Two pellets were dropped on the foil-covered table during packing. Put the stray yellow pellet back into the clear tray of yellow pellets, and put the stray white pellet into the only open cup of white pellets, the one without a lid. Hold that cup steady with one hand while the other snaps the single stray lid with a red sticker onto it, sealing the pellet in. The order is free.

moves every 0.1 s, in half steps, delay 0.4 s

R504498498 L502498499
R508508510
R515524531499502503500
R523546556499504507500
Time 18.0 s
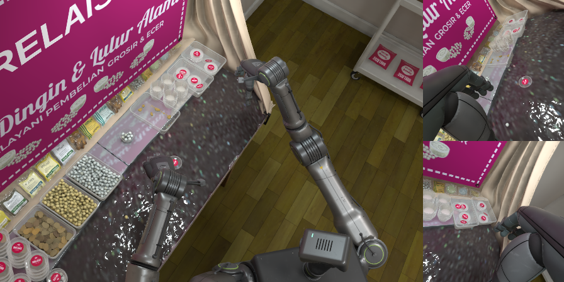C557 R582820511500600500479500598114t518487647i525624648m505625649r485625645l467623622e639827454 L514836419500600500521500402114t518513647i525376648m505376649r485375645l467377622e500809314

R532566578497504510500
R539580590496504510500
R542586593496506510500
R539576584
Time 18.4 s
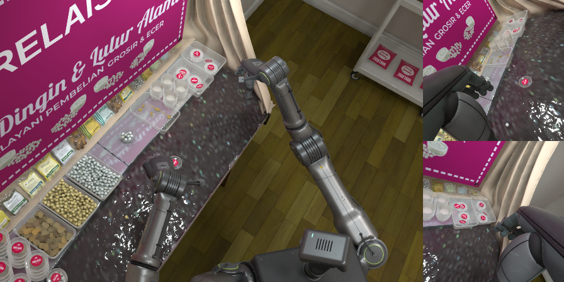C557 R583823515499600500480500598114t518487647i525624648m505625649r485625645l467623622e640830457 L514836419500600500521500402114t518513647i525376648m505376649r485375645l467377622e500809314

R533562564499504507500
R521542541 L503498497
R513522521
R507508508501502502500
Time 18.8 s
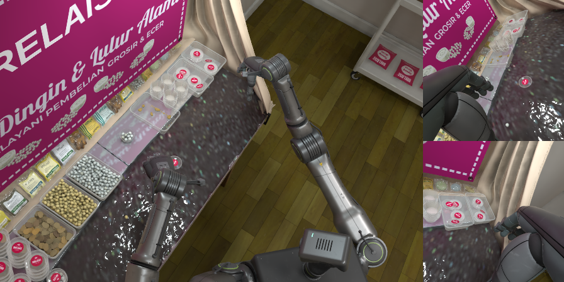C557 R588836529494600497483501598114t518487647i525624648m505625649r485625645l467623622e645840465 L514836419500600500521500402114t518513647i525376648m505376649r485375645l467377622e500809314

hold
hold
hold
hold
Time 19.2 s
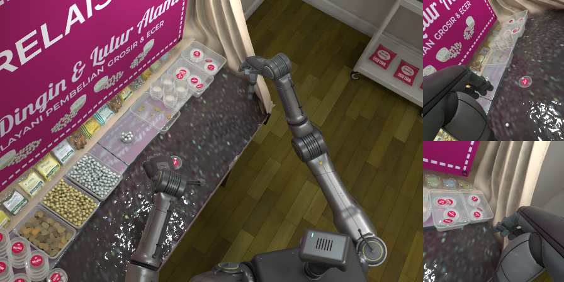C557 R590841534492600497483502599114t518487647i525624648m505625649r485625645l467623622e647844468 L514836419500600500521500402114t518513647i525376648m505376649r485375645l467377622e500809314

hold
R505496496
hold
hold
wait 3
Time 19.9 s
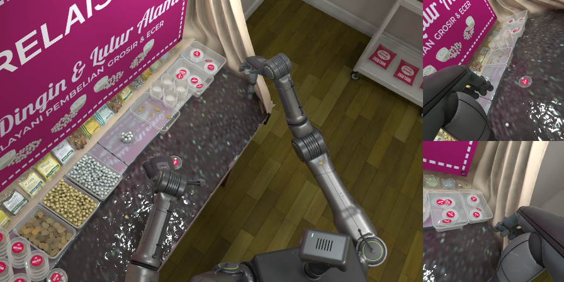C557 R591841534492600497484501599114t518487647i525624648m505625649r485625645l467623622e647845468 L514836419500600500521500402114t518513647i525376648m505376649r485375645l467377622e500809314

L502494499
L502492499
R504500498e499502503 L502488499e499490503
Re498504505 L503486497e495488504
Re499504507 L503482497e493484505
Re499504507 L503478497e495480504
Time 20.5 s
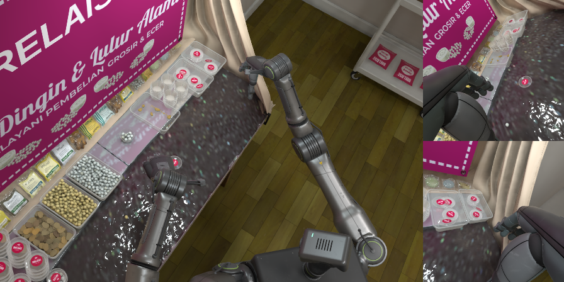C557 R591841534492600497484501599114t518487647i525624648m505625649r485625645l467623622e647845468 L514836419500600500521500402114t518513647i525376648m505376649r485375645l467377622e501808314

Re498504505 L502474499e497476503
Re499504507 L502470499e499472503
Re499504507 L502468499e499470503
Re499504507 L504466498e499466503
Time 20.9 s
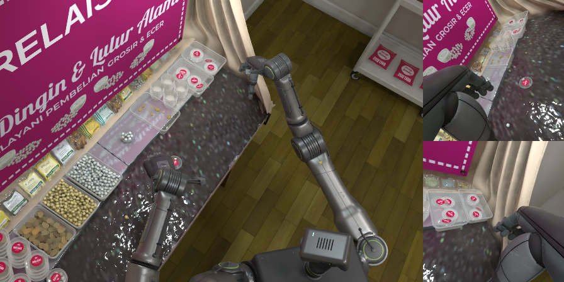C557 R591841534492600497484501599114t518487647i525624648m505625649r485625645l467623622e647845469 L514833419500600500521500402114t518513647i525376648m505376649r485375645l467377622e500806314

Re499504507 L503462497e497464503
Re499504507 L503458497e497460503
Re498504505 L501456497e497458503
Re498502505 L502452499e499454503
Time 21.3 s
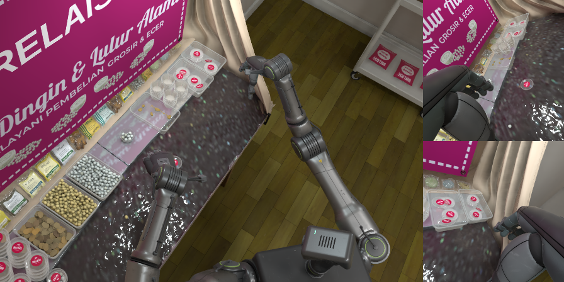C557 R591841534491600497484501599114t518487647i525624648m505625649r485625645l467623622e647847470 L514829419500600500521500402114t518513647i525376648m505376649r485375645l467377622e500802314

Re498502505 L502450499e499452503
Re497502503 L504448498e499448503
Re497502503 L504446498e497448503
Re496500502 L503444497e497446503
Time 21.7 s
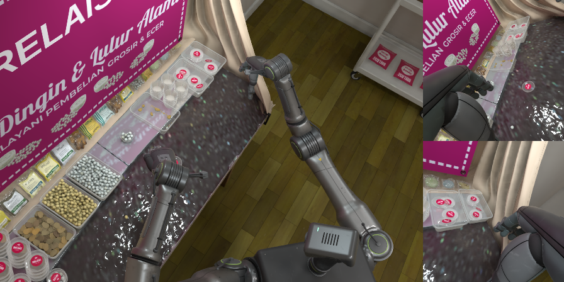C557 R591841534491600498484501599114t518487647i525624648m505625649r485625645l467623622e647847472 L514822419500600500521500402114t518513647i525376648m505376649r485375645l467377622e500795314

Re498500501 L501442497e499444503
Re497500499 L501440497e503442503
Re497498497 L502438499e507438501
Re497498497 L504436498e509436501
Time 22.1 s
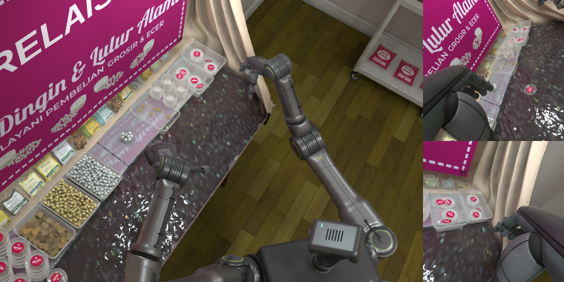C557 R591841534491600498484501599114t518487647i525624648m505625649r485625645l467623622e647848472 L514814419500600500521500402114t518513647i525376648m505376649r485375645l467377622e500787314

Re496496495 L504434498e509436501
Re498496494 L504436498e505438502
Re497496493 L503440497e500442504
Re497494493 L503440497e499442503
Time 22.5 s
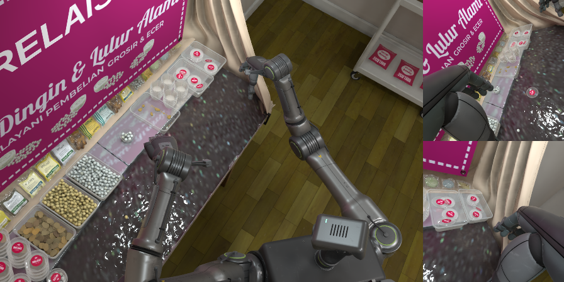C557 R591841534491600497484501599114t518487647i525624648m505625649r485625645l467623622e647848472 L514805419500600500521500402114t518513647i525376648m505376649r485375645l467377622e501778314

Re496494491 L503440497e499442503
Re498494490 L502440499e500442504
Re498492490 L504440498e500442504
Re497492488 L502440499e500442504
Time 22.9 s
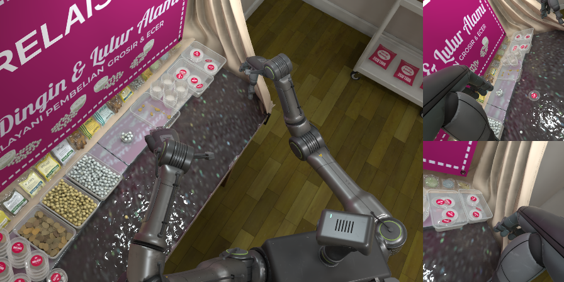C557 R591841534491600497484501599114t518487647i525624648m505625649r485625645l467623622e647848471 L514795419500600500521500402114t518513647i525376648m505376649r485375645l467377622e502768313

Re497490488 L504442498e497444503
Re497490486 L503442497e497444503
Re498490486 L503442497e497444503
Re498488486 L503442497e500442504
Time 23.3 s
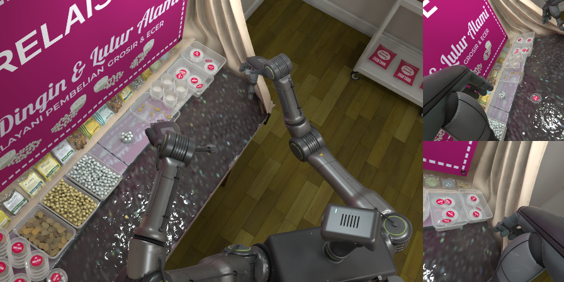C557 R591841534491600497484501599114t518487647i525624648m505625649r485625645l467623622e646847470 L514786419500600500521500402114t518513647i525376648m505376649r485375645l467377622e502759313

Re498488486 L504442498e500442504
Re498486484 L502442499e500442504
Re498486484 L502440499e500442504
Re498486484 L501440497e500442504
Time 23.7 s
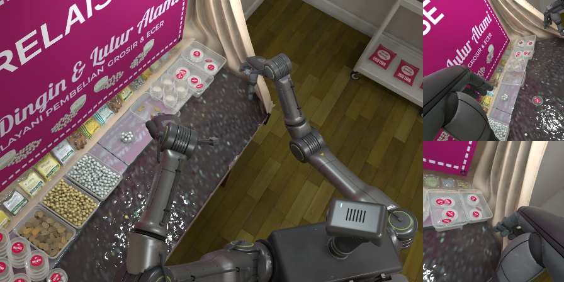C557 R591841534491600497484501599114t518487647i525624648m505625649r485625645l467623622e646846468 L514779419500600500521500402114t518513647i525376648m505376649r485375645l467377622e502753313

Re499484483 L503442497e497444503
Re499484481 L503444497e495446504
R503498497e499482481 L504446498e493446505
Re499480481 L504448498e492448506
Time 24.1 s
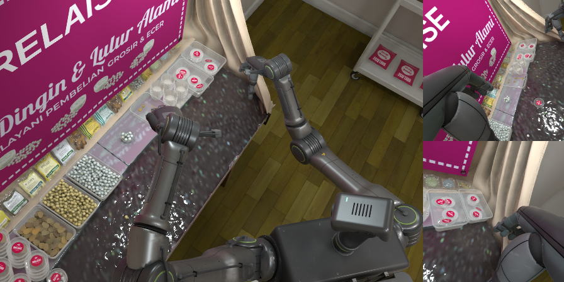C557 R591841534492600497484501599114t518487647i525624648m505625649r485625645l467623622e646844465 L514769419500600500521500402114t518513647i525376648m505376649r485375645l467377622e502741313

Re499480481 L504450498e490450506
Re499480481 L503452497e490452506
Re499482483 L503454497e492456506
Re498482486 L503456497e495458504
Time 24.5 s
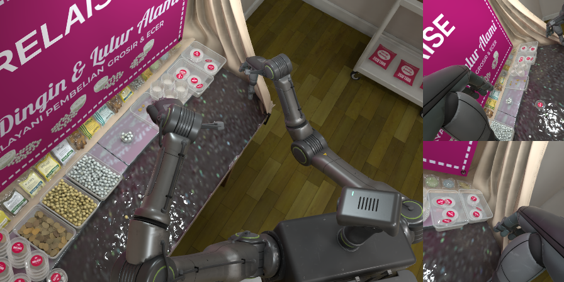C557 R591841534492600497484501599114t518487647i525624648m505625649r485625645l467623622e646842462 L514760419500600500521500402114t518513647i525376648m505376649r485375645l467377622e502733314

Re499482487 L503458497e497460503
Re500484489 L504462498e500464504
Re500484489 L504466498e500466504
Re499486492 L504470498e500470504
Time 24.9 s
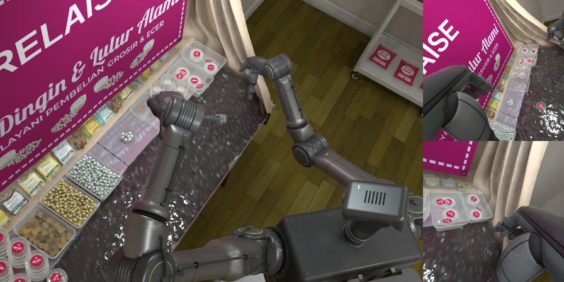C557 R591842534492600497484501599114t518487647i525624648m505625649r485625645l467623622e646839460 L514753419500600500521500402114t518513647i525376648m505376649r485375645l467377622e500726314

R501496497 L503472497e500474504
L503476497e500478504
L503478497e500482504
L503482497e500484504
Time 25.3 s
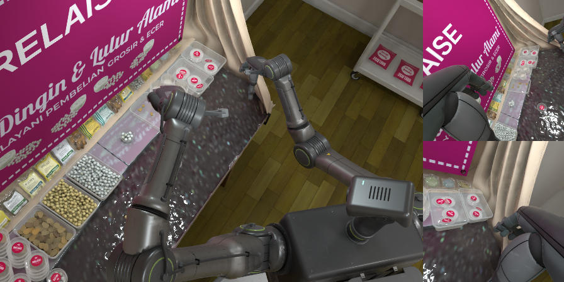C557 R591841534492600497484501599114t518487647i525624648m505625649r485625645l467623622e647837458 L514748419500600500521500402114t518513647i525376648m505376649r485375645l467377622e500721314

L504486498e500488504
hold
hold
L501496497
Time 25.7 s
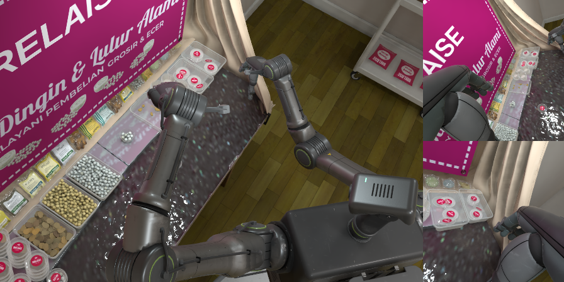C557 R591841534492600497484501599114t518487647i525624648m505625649r485625645l467623622e647836457 L514745419500600500521500402114t518513647i525376648m505376649r485375645l467377622e500718314

hold
hold
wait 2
R504496498 Li499500500m500506500r500501500
Li497500500m500534495r500521501l500507503
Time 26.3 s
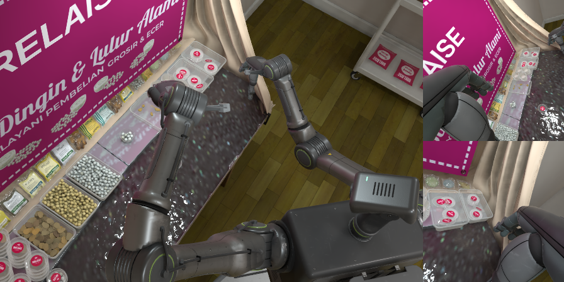C557 R591841534492600497484501599114t518487647i525624648m505625649r485625645l467623622e647836456 L514744419500600500521500402114t518513647i525376648m505376649r485375645l467377622e500717314

Li495500500m501563470r501556487l503537507
Li494500499m502561449r503574452l508570486
Lm503537447r503552439l508568453
Lr501521453l504537446
Lr501503481l501507462
Lm500501496r500501496l501499489
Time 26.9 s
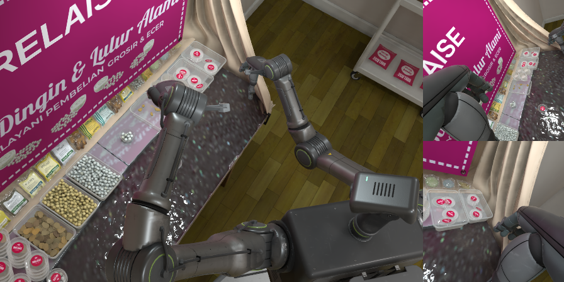C557 R591841534492600497484501599114t518487647i525624648m505625649r485625645l467623622e647835456 L514744419500600500521500402094t518513647i521377648m505426633r486415640l468400629e500717314

L502500499t500499500i499500500r501500494l501500495
L491512515501498502500t500496501i500503500m500500499r500499495
L476530536499494503500t500492501i500507500
L457550559497488503500t500490501i500509500
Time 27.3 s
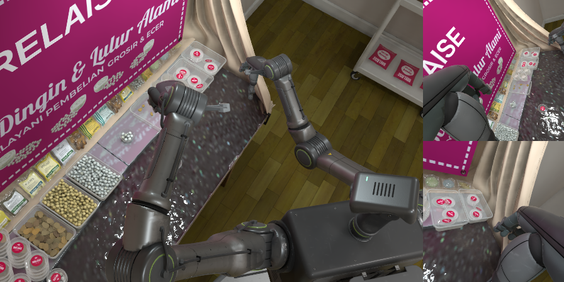C557 R591841534492600497484501599114t518487647i525624648m505625649r485625645l467623622e647835456 L514744419500600500521500402081t518513647i518381649m508448590r488453584l474454574e500717314

L443566577495486504500t500489500i500510499
R502498499 L435578585496484506500t500489500i500510500
L432584586499484507500t500489500i500510496
L430590583499482507500t500490499i500510491
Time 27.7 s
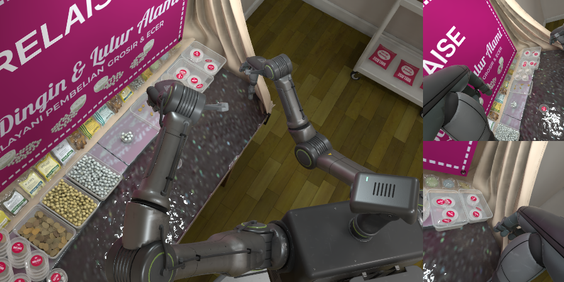C557 R591841534492600497484501599114t518487647i525624648m505625649r485625645l467623622e647835456 L512747422500600499522500402072t518507648i518387650m507448588r488452579l475454571e500716317

L430596578499482509500t500490493i500510485
L432602571499484509500t500489486i502509484
L433606564499486509500t501490483i502509489
L433612558501486508500t501492486i502509495
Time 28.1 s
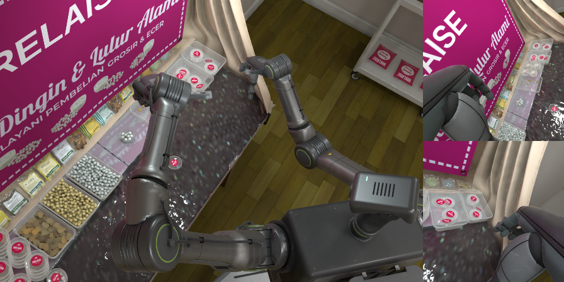C557 R591841534492600497484501599114t518487647i525624648m505625649r485625645l467623622e647835456 L501759435498600496530497405051t518493648i518401648m508448588r488452579l475454571e503710328

L434616551501486508500t501492492i501510499
L438620543503486507500t501490497i500505500
L442624532503488507500t501491499i500505500
L446628522503490507500i500503500
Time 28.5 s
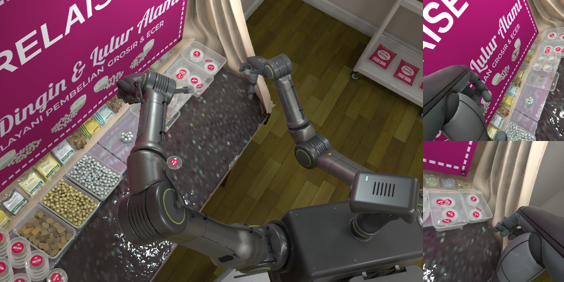C557 R591841534492600497484501599114t518487647i525624648m505625649r485625645l467623622e647835456 L489775446495600494539496408031t519479633i520413630m508448588r488452579l475454571e504706341

L450632514502490506500t500499500
L456634503502492506500t500499500
L460636493502492504500t500498500i500501500
L468634481503494503500t500501500i500502500
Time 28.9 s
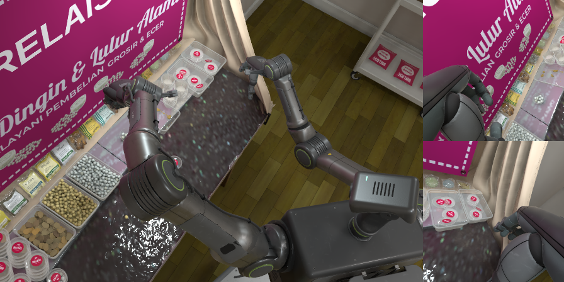C557 R591841534492600497484501599114t518487647i525624648m505625649r485625645l467623622e646836456 L479794453492599493545498411016t520469628i520421630m508448588r488452579l475454571e502708354

L473630472t500501500i500501500
L480624461504496500500t500500499
L485620454t501496499i501503499m500500499r500500498l500500499
L492614445504496498500t501493498i501506497m500500496r500500496l500500497
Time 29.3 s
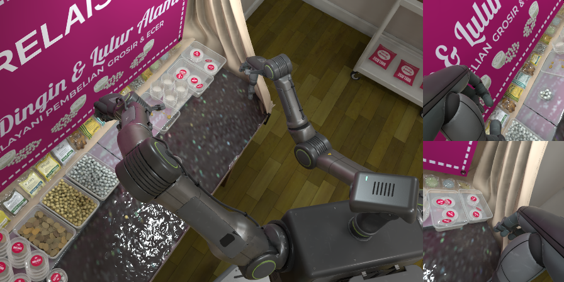C557 R591841534492600497484501599114t518487647i525624648m505625649r485625645l467623622e646836456 L471815454490599493549499413013t520466628i521423630m508448588r488452579l475454571e499713365

L498614436504498498500t500500501i500499500m500500501r500499500l500499500
L502612426505498496500t499501501i499497501m500500502r500500501l500500501
L507610417
L511604407504498494500
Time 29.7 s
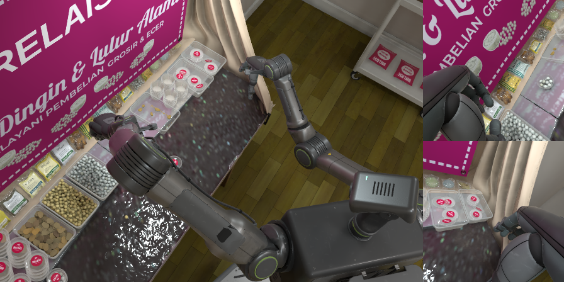C557 R591841534492600497484501599114t518487647i525624648m505625649r485625645l467623622e647836456 L467836449490599495551501414011t521465627i521425629m508448588r488452578l475454570e493721370

L519598399504498494500
L525592392504500494500
L529586386503500492500
L531578381503500492500
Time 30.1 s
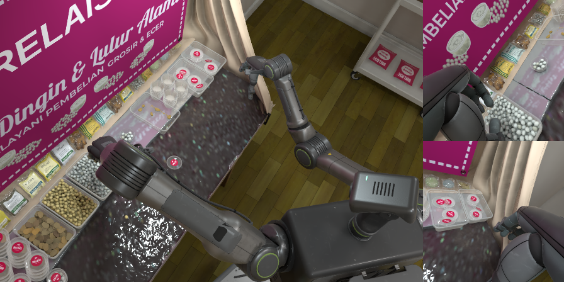C557 R591841534492600497484501599114t518487647i525624648m505625649r485625645l467623622e647836456 L467854438491600496552501415011t520465628i521423630m508448589r488452578l474454571e486731368

L534572378503500492500
L534562382503500492500
L531548403501500493500
L523530430
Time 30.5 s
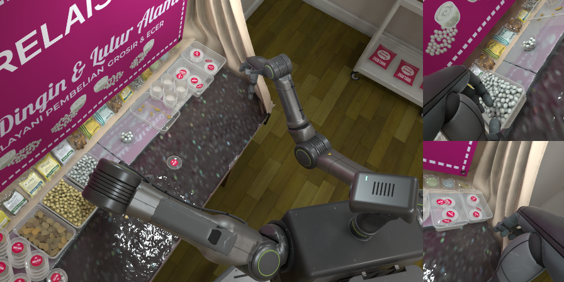C557 R591841534492600497484501599114t518487647i525624648m505625649r485625645l467623622e647836456 L471869421495600498553501415012t520465628i521423630m508448589r488452578l474454571e479741360

L514516460
L507504480499500498500
hold
hold
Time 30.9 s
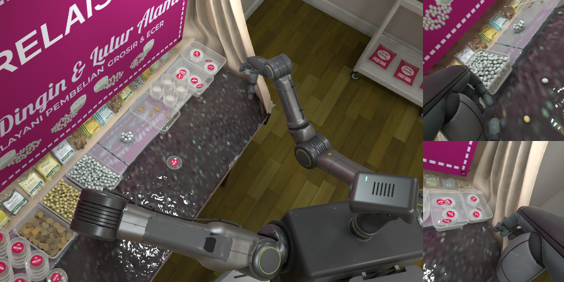C557 R591841534492600497484501599114t518487647i525624648m505625649r485625645l467623622e647835456 L476880404499600500553501415012t520465628i521423630m508448589r488452578l474454571e474749349

hold
hold
hold
L504502505
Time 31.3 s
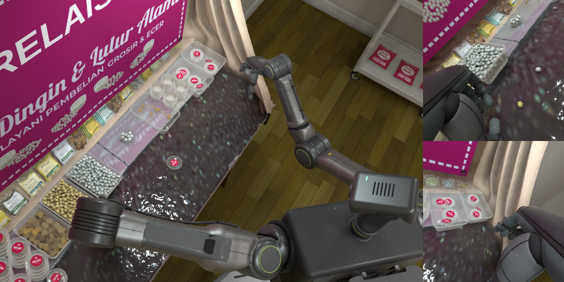C557 R591841534492600497484501599114t518487647i525624648m505625649r485625645l467623622e647835456 L478881401500600500553500415012t520465628i521423630m508448589r488452578l474454571e473751347

L506502504
L506502504
hold
hold
